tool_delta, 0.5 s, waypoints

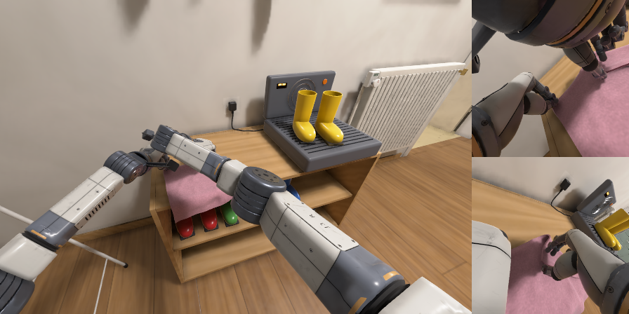R -116 399 511, 9 98 16, 45 -18 87, 27, tips 15 26 125, 23 68 126, 6 68 125, -10 40 66, -21 40 59. L -244 402 496, -1 92 39, 1 39 -92, 0, tips 14 -44 124, 24 -46 124, 6 -50 126, -10 -43 56, -22 -42 51. Head -19 36. Camera 430, 0 59 81, 100 0 0

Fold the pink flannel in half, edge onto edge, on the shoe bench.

R500499510500500500501t501500499i500500500m500500500r500500500l500500500 L500500500499500500500t505469484i495514493m498516490r500500500l500500500 E499501
